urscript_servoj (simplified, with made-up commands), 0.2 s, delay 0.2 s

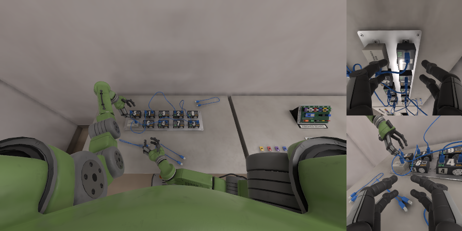R joints -77 -30 22 87 -59 -46 -155, 320 160 98, 75 56 -35, 46 -82 -33, 27, tips 18 -21 147, 18 22 147, -18 21 147, -18 -22 146. L joints 24 22 34 32 60 -118 -166, 566 323 96, 1 -36 -93, 100 -3 3, 73, tips 19 45 147, 18 -44 147, -18 -52 145, -18 44 147. Torso joints 810. Base. Head 0 60. Camera 99 1 839, 49 0 -87, 0 -100 0
right: servoj([-1.3435, -0.5244, 0.3893, 1.5145, -1.0360, -0.8085, -2.7024])
right: rq_move(200)
right: set_thumb([0.018, -0.021, 0.147])
right: set_index([0.018, 0.022, 0.147])
right: set_middle([-0.018, 0.021, 0.147])
right: set_ring([-0.018, -0.022, 0.146])
left: servoj([0.4215, 0.3857, 0.5994, 0.5537, 1.0424, -2.0645, -2.8891])
left: rq_move(108)
left: set_thumb([0.019, 0.045, 0.147])
left: set_index([0.018, -0.044, 0.147])
left: set_middle([-0.018, -0.052, 0.145])
left: set_ring([-0.018, 0.044, 0.147])
set_torso([0.810])
set_base([0.000, 0.000, 0.0000])
set_head([-0.0011, 1.0520])

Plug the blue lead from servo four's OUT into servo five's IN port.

right: rq_move(199)
right: set_middle([-0.018, 0.022, 0.147])
left: servoj([0.4347, 0.3461, 0.7020, 0.5536, 1.1052, -2.1691, -2.8198])
left: rq_move(92)
left: set_thumb([0.019, 0.048, 0.147])
left: set_index([0.018, -0.048, 0.147])
left: set_middle([-0.018, -0.060, 0.145])
left: set_ring([-0.018, 0.048, 0.147])
set_base([0.000, 0.000, 0.0001])
set_head([-0.0032, 1.0525])
